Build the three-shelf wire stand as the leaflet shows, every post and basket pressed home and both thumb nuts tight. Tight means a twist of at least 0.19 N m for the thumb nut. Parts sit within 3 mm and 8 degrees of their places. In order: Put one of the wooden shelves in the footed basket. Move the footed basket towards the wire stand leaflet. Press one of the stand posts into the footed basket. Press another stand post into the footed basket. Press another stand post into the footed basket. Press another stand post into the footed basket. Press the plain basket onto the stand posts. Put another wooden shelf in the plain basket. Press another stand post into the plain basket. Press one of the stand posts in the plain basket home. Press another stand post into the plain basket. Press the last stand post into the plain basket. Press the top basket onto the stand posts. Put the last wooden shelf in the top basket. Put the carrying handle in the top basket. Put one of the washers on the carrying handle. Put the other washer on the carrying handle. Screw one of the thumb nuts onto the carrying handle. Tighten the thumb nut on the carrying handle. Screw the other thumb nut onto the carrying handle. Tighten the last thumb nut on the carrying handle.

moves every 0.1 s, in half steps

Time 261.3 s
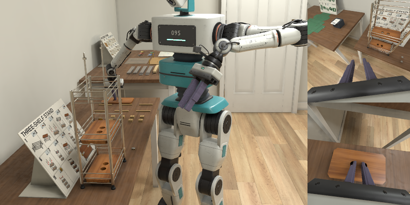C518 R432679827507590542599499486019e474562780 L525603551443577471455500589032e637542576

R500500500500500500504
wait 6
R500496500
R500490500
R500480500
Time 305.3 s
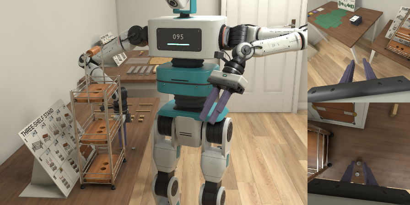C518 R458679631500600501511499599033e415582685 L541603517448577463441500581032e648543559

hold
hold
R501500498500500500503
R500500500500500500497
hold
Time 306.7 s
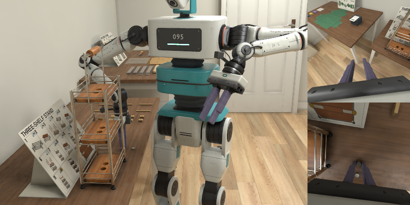C518 R458680631500600501511499599024e415583685 L541603517448577462441500581032e648543559

R500500500500500500497
hold
R500500500500500500497
hold
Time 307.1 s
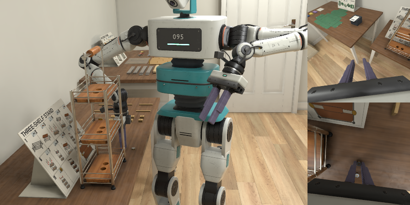C518 R458680631500600501511499599018e415583685 L541603517448577462441500581032e648543559

R500500500500500500497
hold
hold
R500500500500500500497
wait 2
R500486500
R498468499
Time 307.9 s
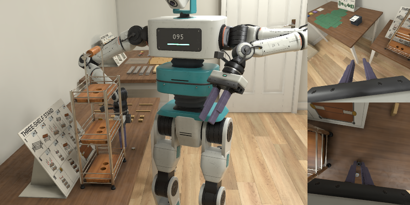C518 R458678631500600501511499599017e415582686 L541603517448577462441500581032e648543559

R490444501499504502500
R481424504499510502500
R462422511500520500500
R445430515500530500500
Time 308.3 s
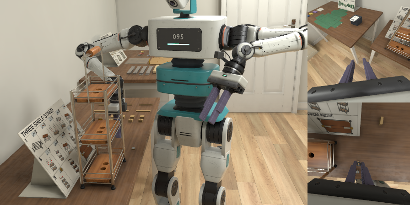C518 R452663633499600500522500598017e412571689 L541603517448577462441500581032e648543559

R439440521500534500500
R441446522501534498500
R439448521501536498500
R437448521500536500500
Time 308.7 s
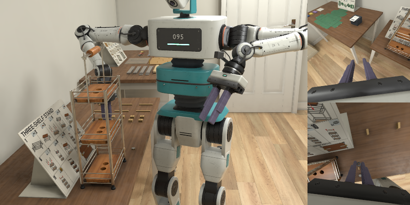C518 R438651638500600500547500589017e412549697 L541603517448577462441500581032e648543559

R437450521500534500500
R439452518500534500500e527432532
R440450512502534501500
R442446506500534500500
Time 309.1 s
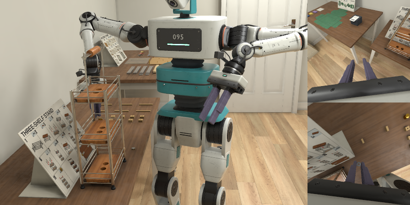C518 R425639641500600501568500574017e417533703 L541603517448577462441500581032e648543559

R444444498500534500500
R449442487500534500500
R453440477502534501500
R456436469502534501500
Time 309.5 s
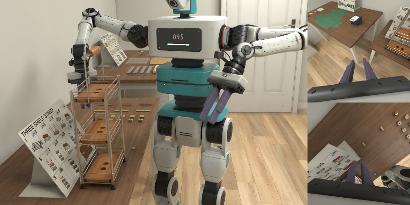C518 R414626637500600501584500554017e420529706 L541603517448577462441500581032e648543559

R461434454500534500500
R466434442500534500500
R468432435500532500500
R470432431500532500500
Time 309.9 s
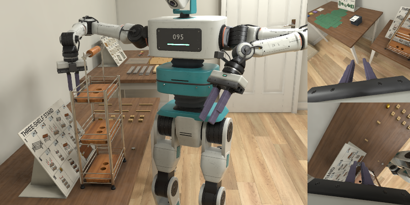C518 R407611625501600500595499531017e415539701 L541603517448577462441500581032e648543559

R470434428502532501500
R470436431502530501500e465616395
R477444440502526501500e477566402
R484452447501520503500e483514423
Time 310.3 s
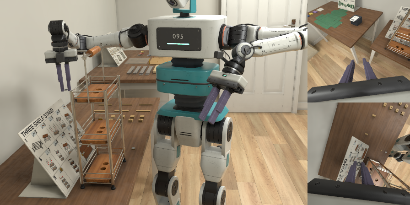C518 R402598611501600501599498510017e407559682 L541603517448577463441500581032e648542559

R488456452501518503500e487482439
R489452450499516502500e490460449
R493450448499516502500e492450450
R495448445499514502500e496446447
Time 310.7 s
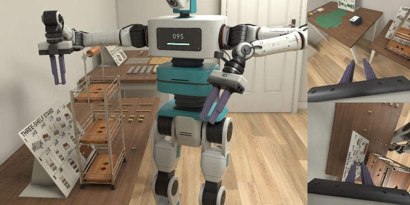C518 R400587600501600501600499498017e405553669 L541603517448577462441500581032e648542559

R497438438499514502500e501440439 Le500502500
R501430432500512500500e507432433
R506426431499508502500e514430430
R514424430499504502500e520428432
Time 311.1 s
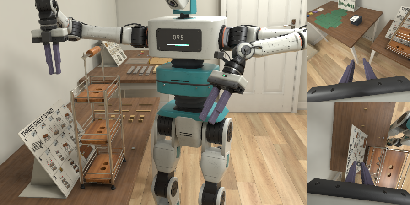C518 R400572585501600501600499490017e406539654 L541603517448577462441500581032e648543559

R521426433e527426435
R523426434e536426435
R520426435e545430434
R522428436e555432433
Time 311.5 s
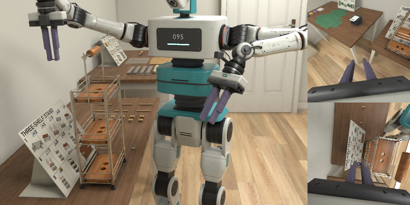C518 R405556571501600501599499490017e414523639 L541603517448577462441500581032e648543559

R526432433e565434428
R534436432e577440424
R550448432
R565466439e573466442
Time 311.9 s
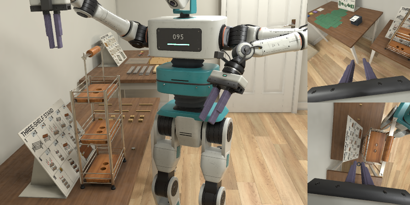C518 R415544557501600501599499490017e430511622 L541603517448577462441500581032e648543559

R577486447
R584498454
R585510459
R577512464
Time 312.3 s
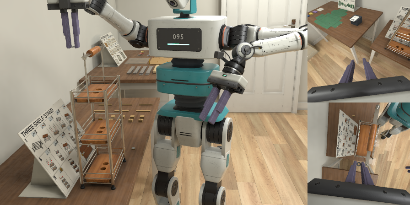C518 R432544547500600501599500490017e440508615 L541603517448577462441500581032e648543559

R558510473
R537508483
R516504494
hold
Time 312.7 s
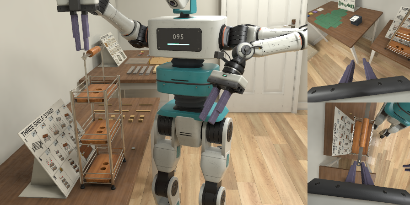C518 R439545544500600501599500490017e443508612 L541603517448577462441500581032e648543559

R500500500
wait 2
R501502503
R502504504
R502506504
